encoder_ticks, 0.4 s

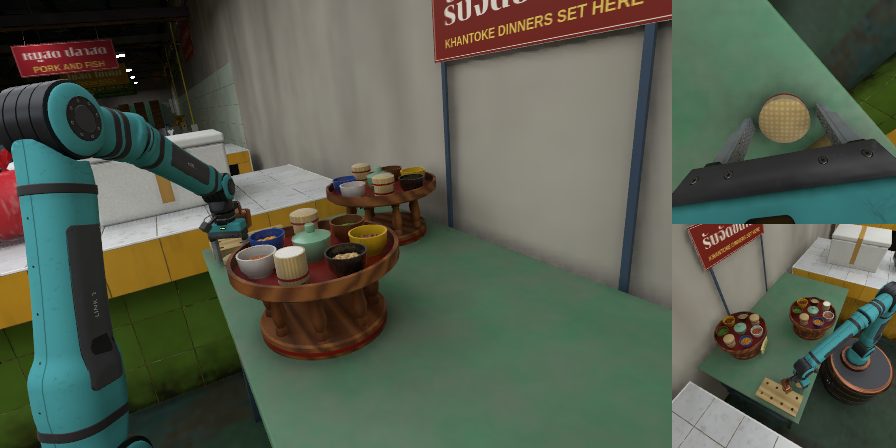R joints -53 10 110 0 60 2, 456 518 17, 0 0 -100, -77 64 0, 86. Base. Camera 233 -664 465, 42 85 -31, 87 -48 -13
1448,2165,3294,2046,2732,2075,86,0,0,2048

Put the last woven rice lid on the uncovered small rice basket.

1448,2166,3294,2048,2732,2074,53,0,0,2048
